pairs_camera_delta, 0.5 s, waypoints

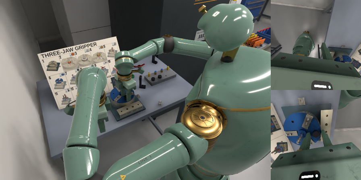R -49 32 859, 0 75 66, 63 52 -58, 36. L -128 128 630, 0 75 66, -38 -61 70, 38. Base. Camera 685, 0 -75 -67

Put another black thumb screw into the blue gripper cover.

R: position x=+1 y=-17 z=-16 | L: position x=+0 y=+0 z=+0 | base forward=+0 left=+0 turn_left=+0.0
